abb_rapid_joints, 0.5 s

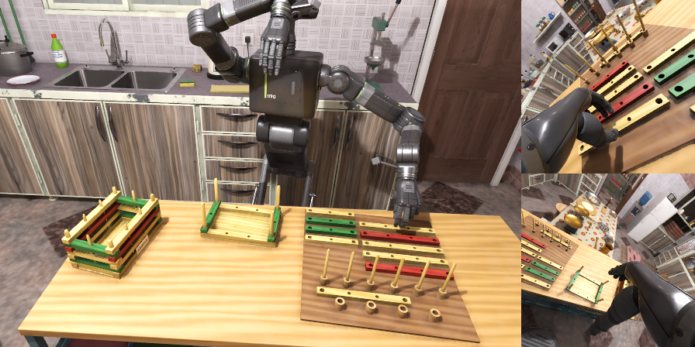R joints 129 8 -71 88 -90 109 -100, 366 49 503, 0 0 -100, 100 0 0, 96, tips 15 -12 123, 21 106 124, 4 106 125, -13 107 122, -28 104 102. L joints 0 65 0 100 52 -53 20, 455 493 57, 9 1 -100, -99 -12 -9, 30, tips 15 -24 125, 23 -69 125, 6 -70 125, -10 -40 66, -21 -39 59. Torso joints 351. Base. Camera 1446 273 806, -82 -21 -54, -26 97 2
T_ROB_R: MoveAbsJ [128.5,7.8,-71.2,87.7,-89.5,108.7,-99.7], vmax, fine, tool0;
T_ROB_R: g_MoveTo 96.0;
T_ROB_R: Set_thumb [15.0,-12.0,123.1];
T_ROB_R: Set_index [21.1,105.7,124.2];
T_ROB_R: Set_middle [4.0,106.2,125.3];
T_ROB_R: Set_ring [-12.5,106.7,121.6];
T_ROB_R: Set_little [-28.1,104.4,102.2];
T_ROB_L: MoveAbsJ [0.1,65.3,-0.4,99.8,51.9,-53.2,20.4], vmax, fine, tool0;
T_ROB_L: g_MoveTo 29.9;
T_ROB_L: Set_thumb [14.8,-24.4,124.8];
T_ROB_L: Set_index [23.3,-69.0,125.5];
T_ROB_L: Set_middle [6.3,-69.5,125.1];
T_ROB_L: Set_ring [-9.6,-40.4,65.5];
T_ROB_L: Set_little [-21.5,-38.8,59.4];
Set_torso [350.8];
Set_base [0.0,0.0,0.0];

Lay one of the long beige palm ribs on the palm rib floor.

T_ROB_R: Set_thumb [14.9,-11.9,123.1];
T_ROB_L: MoveAbsJ [-0.7,62.8,-1.7,98.0,49.6,-50.5,19.7], vmax, fine, tool0;
T_ROB_L: g_MoveTo 29.7;
T_ROB_L: Set_thumb [14.7,-24.4,124.8];
T_ROB_L: Set_middle [6.3,-69.4,125.2];
T_ROB_L: Set_little [-21.3,-38.8,59.5];
Set_base [0.0,0.1,0.0];
